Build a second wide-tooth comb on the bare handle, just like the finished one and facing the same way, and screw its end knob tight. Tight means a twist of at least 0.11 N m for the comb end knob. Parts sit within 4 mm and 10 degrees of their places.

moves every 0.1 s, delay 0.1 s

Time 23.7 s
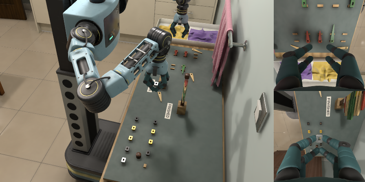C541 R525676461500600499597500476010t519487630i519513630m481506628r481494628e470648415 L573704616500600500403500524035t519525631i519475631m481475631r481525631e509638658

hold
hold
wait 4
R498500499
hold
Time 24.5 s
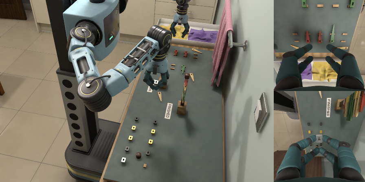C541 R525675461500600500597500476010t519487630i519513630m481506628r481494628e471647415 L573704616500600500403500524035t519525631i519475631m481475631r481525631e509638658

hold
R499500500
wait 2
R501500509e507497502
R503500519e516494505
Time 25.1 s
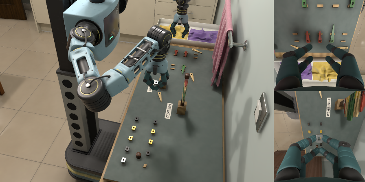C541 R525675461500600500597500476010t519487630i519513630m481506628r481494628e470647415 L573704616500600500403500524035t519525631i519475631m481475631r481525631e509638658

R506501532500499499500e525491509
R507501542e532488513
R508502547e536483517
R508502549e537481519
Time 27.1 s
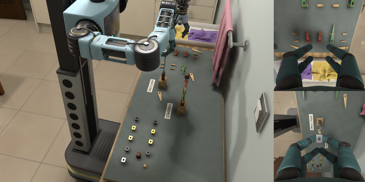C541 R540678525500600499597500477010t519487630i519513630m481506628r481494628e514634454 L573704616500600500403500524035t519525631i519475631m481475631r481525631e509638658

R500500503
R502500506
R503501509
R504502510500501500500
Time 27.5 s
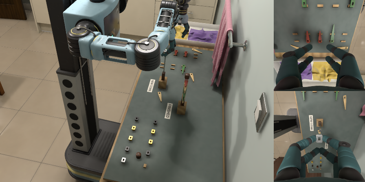C541 R541678527500600500597500477010t519487630i519513630m481506628r481494628e515634455 L573704616500600500403500524035t519525631i519475631m481475631r481525631e509637658

R503502509
R502501506
R500500503
hold
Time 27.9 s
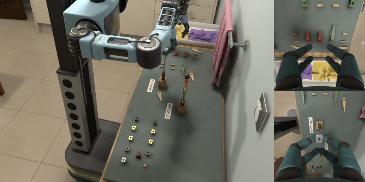C541 R542679530500600500597500476010t519487630i519513630m481506628r481494628e516634458 L573704616500600500403500524035t519525631i519475631m481475631r481525631e509637658

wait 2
R499501500
R499502500
R499503500
R499504499
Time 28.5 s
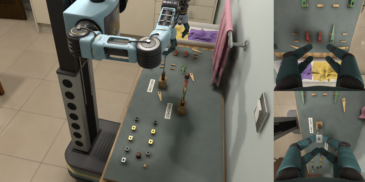C541 R542679530500600500597500476010t519487630i519513630m481506628r481494628e516635459 L573704616500600500403500524035t519525631i519475631m481475631r481525631e509637658

R499505499
R499506499
R499507499
R499508499
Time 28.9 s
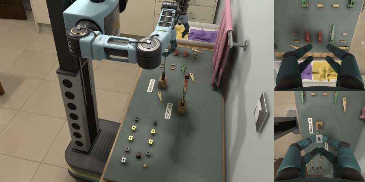C541 R543681530500600500597500476010t519487630i519513630m481506628r481494628e516635459 L573704616500600500403500524035t519525631i519475631m481475631r481525631e509637658

R499509499
R499509499
R499508499
R498507500
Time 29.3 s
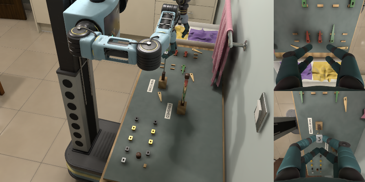C541 R543684530500600500597500476010t519487630i519513630m481506628r481494628e516637458 L573704616500600500403500524035t519525631i519475631m481475631r481525631e509637658

R498505500
hold
hold
hold
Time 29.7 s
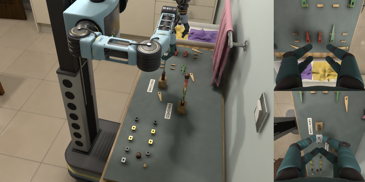C541 R543686530500600500597500476010t519487630i519513630m481506628r481494628e516638458 L573704616500600500403500524035t519525631i519475631m481475631r481525631e509637658

R499504499
R498509499
R498514499
R498516499
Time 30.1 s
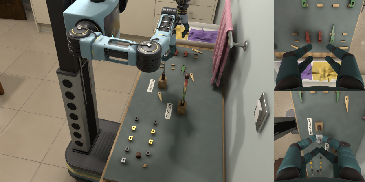C541 R542688530500600500597500476010t519487630i519513630m481506628r481494628e516639458 L573704616500600500403500524035t519525631i519475631m481475631r481525631e509637658

R499517499
R499517499
R499517499
R499516499
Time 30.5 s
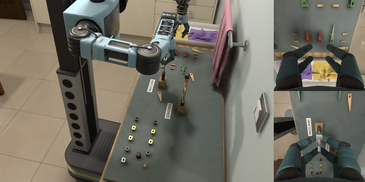C541 R542694530500600500597500476010t519487630i519513630m481506628r481494628e516642458 L573704616500600500403500524035t519525631i519475631m481475631r481525631e509637658

R499513499
R499510499
R499506499
hold
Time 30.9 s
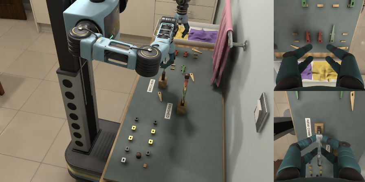C541 R543699530500600500597500476010t519487630i519513630m481506628r481494628e515644458 L573704616500600500403500524035t519525631i519475631m481475631r481525631e509637658

hold
hold
Rt500508497i500486494m500493497r500507497
Rt500503499i500495498m500498499r500502499
Rt500499500i500501500m500501500r500499500
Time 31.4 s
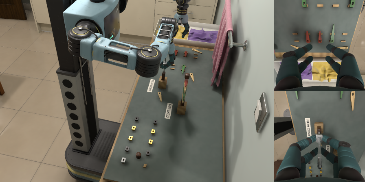C541 R543699530500600500597500476010t519487630i519513630m481506628r481494628e515644458 L573704616500600500403500524035t519525631i519475631m481475631r481525631e509637658

Rt500497500i500503500m500503500r500497500
Rt500495500i500505500m500505500r500495500
Rt500493500i500507500m500510502r500490502
Rt500495500i500505500m500511502r500489502
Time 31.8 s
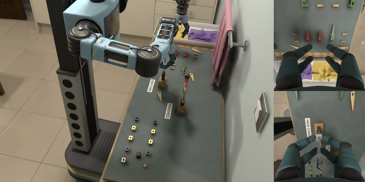C541 R543699530500600500597500476019t519482631i519517631m481510628r481490628e515644458 L573704616500600500403500524035t519525631i519475631m481475631r481525631e509638658

Rm500509502r500491502
Rm500506501r500494501
Rr500496501
Rm500502501
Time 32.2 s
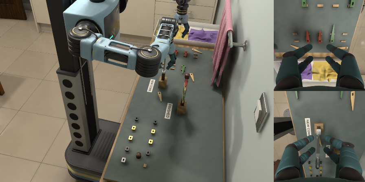C541 R543699530500600500597500476026t519478631i519521631m481520630r481480630e515644458 L573704616500600500403500524035t519525631i519475631m481475631r481525631e509637658

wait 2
R497498492 L499500499500496500500
R495496484 L499500498500491500500
R493494473e492494477 L499501497500485500500
R492492465 L498502497500480500500
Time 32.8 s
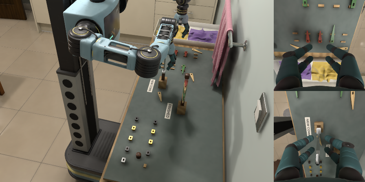C541 R542699528500600500597500476026t519478631i519521631m481521631r481479631e515644456 L573704616500600500402500520035t519525631i519475631m481475631r481525631e509638658

R492494461 L497503497500478500500
R492497461 L497503497500477500500t500499500i500501500m500501500r500499500
R492502461 L498502497500477500500
R491505461 L498502496500477500500
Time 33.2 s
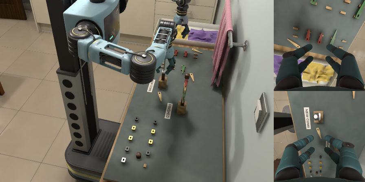C541 R540697516501600500597499476026t519478631i519521631m481521631r481479631e509643445 L572705615500600500400500496035t519525631i519475631m481475631r481525631e509638658

R492509461 L498502496500477500500
R492512461 L498503496500477500500t500499500i500501500m500501500r500499500
R492515461 L498503497500476500500t500499500m500500501r500500501
R492516461 L499503497500476500500t500500501m500500501r500500501
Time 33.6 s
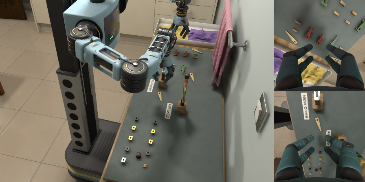C541 R537700503501600500597499476026t519478631i519521631m481521631r481479631e501644434 L572706614500600499405499469033t519524631i519476631m481476631r481524631e510638658

R492516462e474502476 L498503497501477500500t500501500m500499500r500501500
R491516463499499500500 L498503497501477499500t500500499m500501500r500499500
R492516463 L498502497500477499500t500500499
R492515462 L498502497500477500500
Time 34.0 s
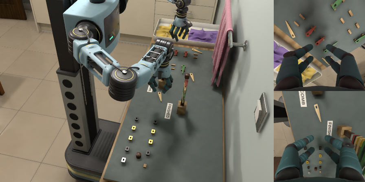C541 R534705490501600500597499476026t519478631i519521631m481521631r481479631e492645426 L572708613500600500418500443032t519524631i519476631m481476631r481524631e510639658

R492515461 L498502497500477500500
R492514461 L498503496500477500500m500501499r500499499
R492517463 L498503496500477500500t500499501m500500499r500500499
R492519466 L498504496500477500500
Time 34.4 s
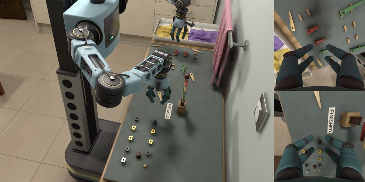C541 R531711477501600500597499477026t519478631i519521631m481521631r481479631e481646419 L572709613500600500437500423032t519524631i519476631m481477631r481523631e511640657

R493523470 L498504496500477500500
R494525473e483502494 L498504495500477500500t500499500
R496526478 L497505495500477500500i500501500
R497524482 L497505496500477500500r500500501
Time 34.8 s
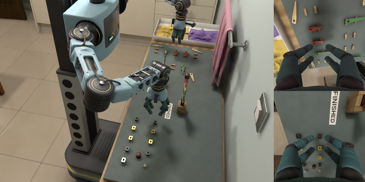C541 R529718466500600500597499477026t519478631i519521631m481521631r481479631e473648416 L571710611500600500460500408031t519523631i519476631m481477631r481523631e512640657

R498520487 L497506496500477500500m500500501
R498514492 L497505497500477499500
R499508495 L497505497500477499500m500501500r500499500
R499503498 L498505498500477500500m500501500
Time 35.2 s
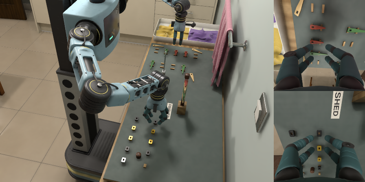C541 R528726461500600499597500477026t519478631i519521631m481521631r481479631e470649416 L571712610500600500487500401030t519523631i519477631m481476631r481524631e512640657

L498505498500477500500
R499500500 L499504498500477500500t500499500m500501500r500498500
L498504497500477500500i500501500r500499500
L498504497500477500500
